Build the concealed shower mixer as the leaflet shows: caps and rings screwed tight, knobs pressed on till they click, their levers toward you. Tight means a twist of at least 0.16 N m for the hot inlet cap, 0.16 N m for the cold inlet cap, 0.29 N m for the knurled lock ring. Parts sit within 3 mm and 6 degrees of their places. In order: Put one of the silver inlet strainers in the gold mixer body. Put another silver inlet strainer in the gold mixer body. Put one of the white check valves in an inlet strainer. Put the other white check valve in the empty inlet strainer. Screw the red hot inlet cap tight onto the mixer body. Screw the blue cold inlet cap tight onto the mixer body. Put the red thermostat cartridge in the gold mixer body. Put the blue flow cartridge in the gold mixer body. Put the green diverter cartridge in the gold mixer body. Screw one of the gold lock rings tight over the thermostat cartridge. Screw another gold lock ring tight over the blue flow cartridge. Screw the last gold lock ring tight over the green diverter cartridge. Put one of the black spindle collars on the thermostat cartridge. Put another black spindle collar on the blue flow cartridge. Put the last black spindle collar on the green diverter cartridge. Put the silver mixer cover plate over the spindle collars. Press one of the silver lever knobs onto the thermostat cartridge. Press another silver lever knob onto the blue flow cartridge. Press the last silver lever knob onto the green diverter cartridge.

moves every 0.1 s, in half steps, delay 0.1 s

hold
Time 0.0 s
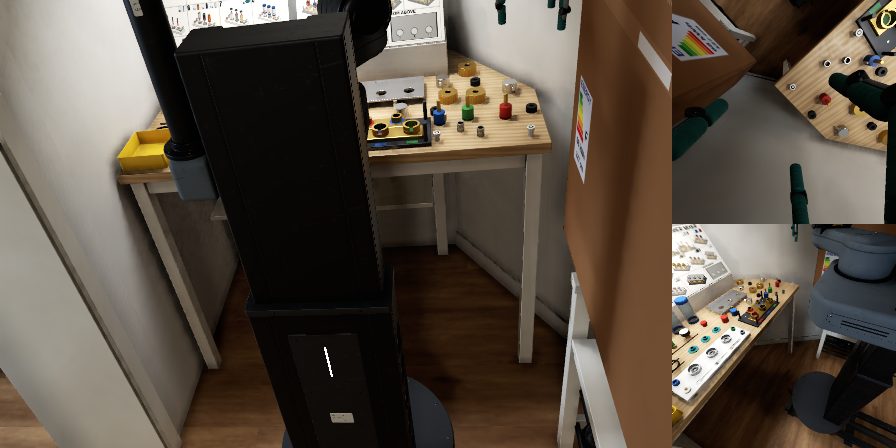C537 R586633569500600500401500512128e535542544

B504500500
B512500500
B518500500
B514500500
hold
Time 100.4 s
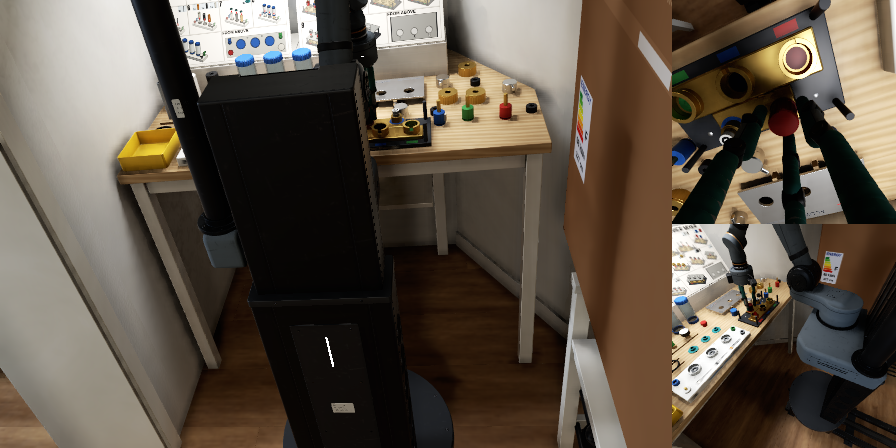C537 R490693612501600500416501445043e486576571

R500500500498382501500
R500500500500382500500
R500502500500386500500
R500500500500406500500
R500500500498432501488
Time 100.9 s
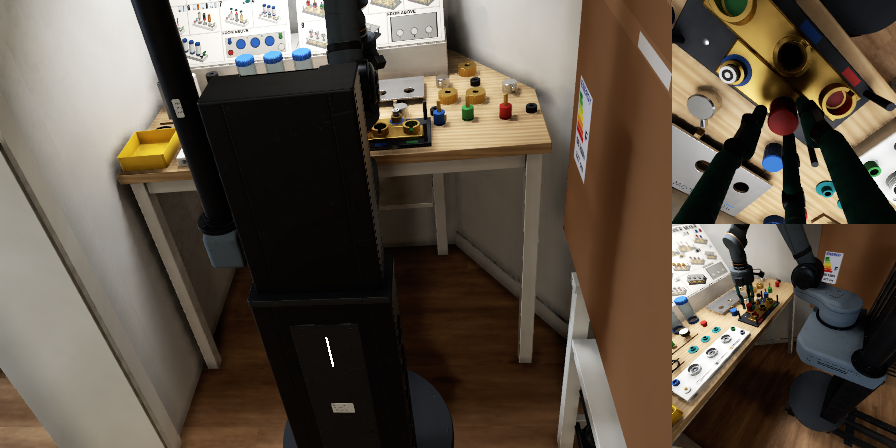C537 R490693612500600500505500400043e488577570

R500500500498464501500
R500500500500490500500
hold
hold
hold
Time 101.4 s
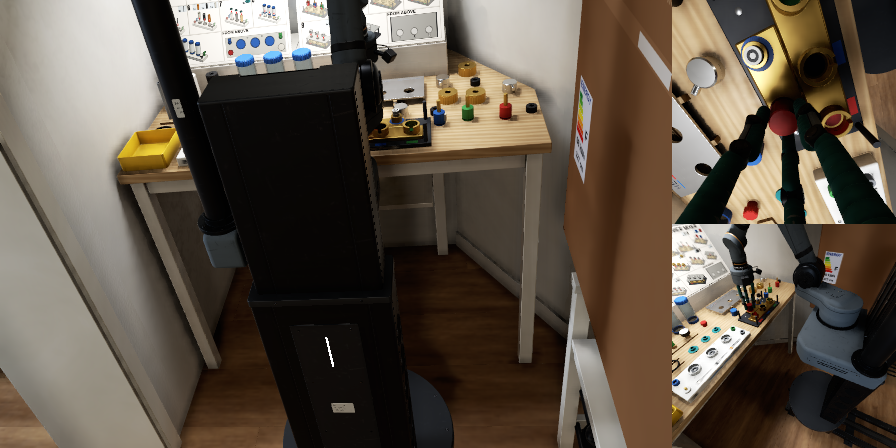C537 R491693612500600500521500402034e489577570

hold
R500500500500536500500
R500500500500572500500
R498500501500598500500
R500500500500612500500
R500500500500618500500
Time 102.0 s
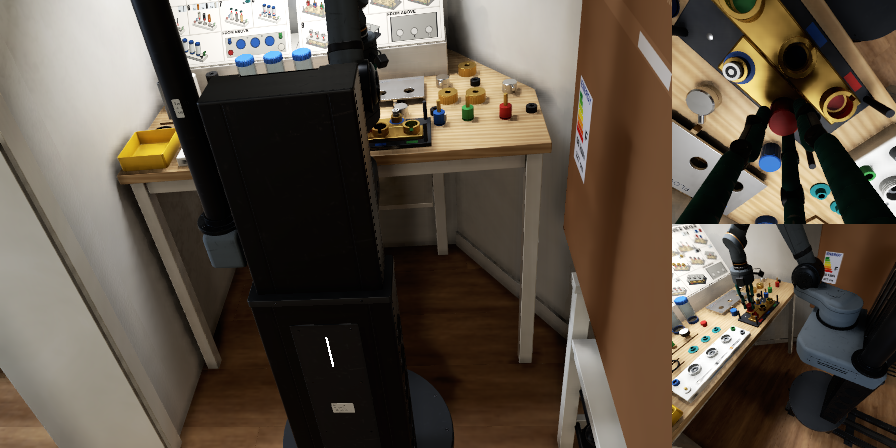C537 R491693612500600500465500406034e487577571

R500500500500618500500
R500500500500618500500
R500500500500620500500
R500500500500620500500
R500500500500618500500
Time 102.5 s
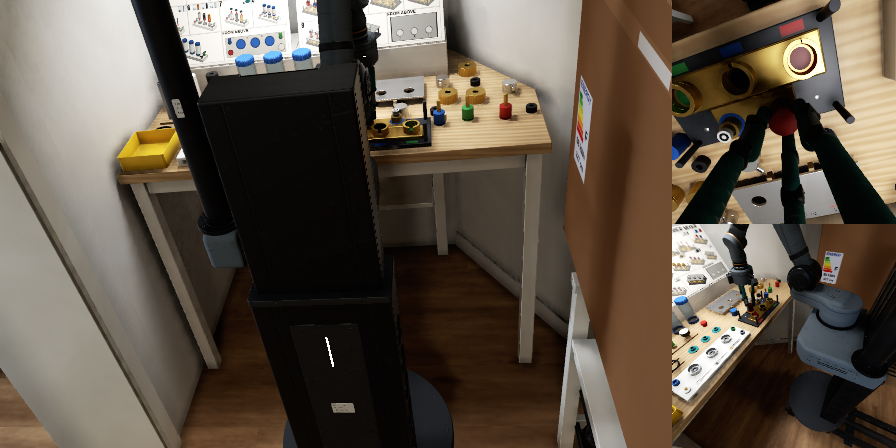C537 R491693612500600500400500502034e484576572

R500500500500618500500
R500500500500620500500
R500500500500620500500
R498500501500618500500
R498500501500618500500
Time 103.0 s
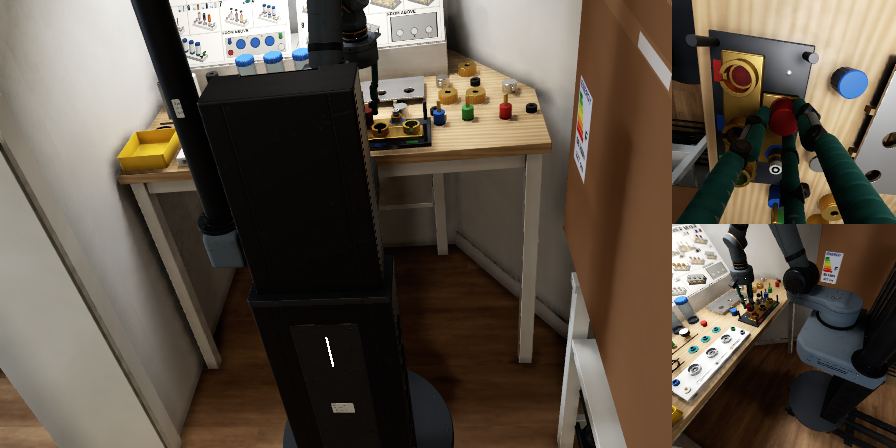C537 R491693612500600500449500586034e481576573

R498500501500618500500
R498500501500618500500e493500500
R498500501500620500500
R498500501500620500500
R497500499500616500500
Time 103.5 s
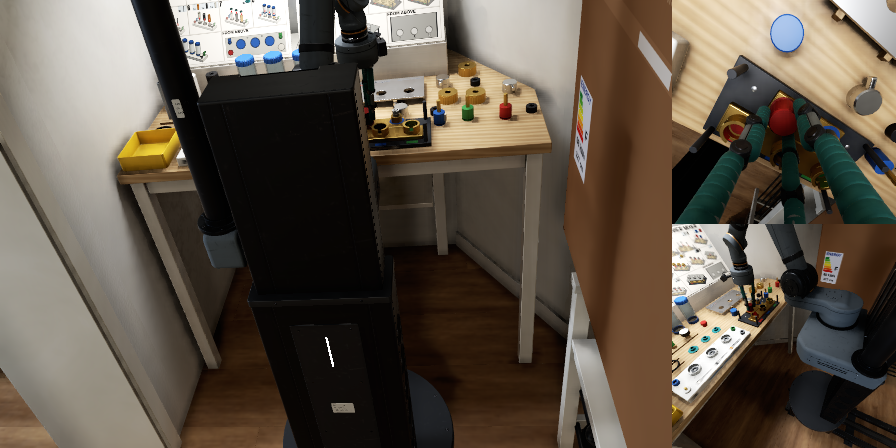C537 R491693612500600500555500584034e478577573

R497500499500604500500
R498500501500586500500
R498500501500568500500
hold
hold
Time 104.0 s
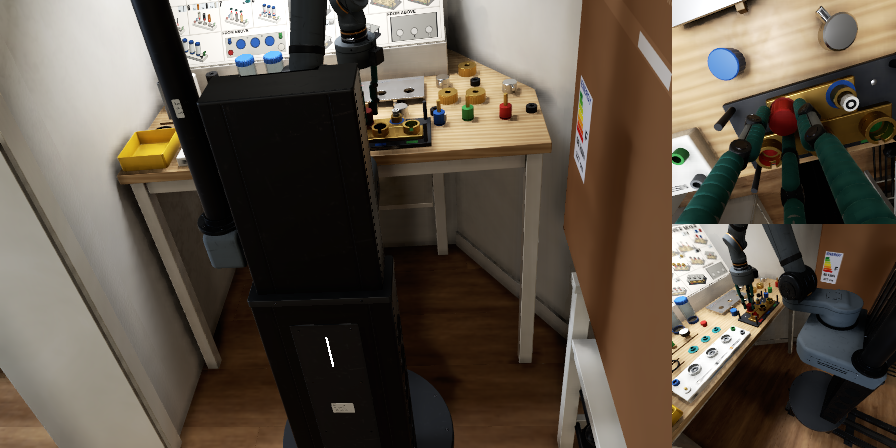C537 R491693612501600500596499528034e476577573

hold
R498500501501502502514
R498500501501502502512
hold
hold
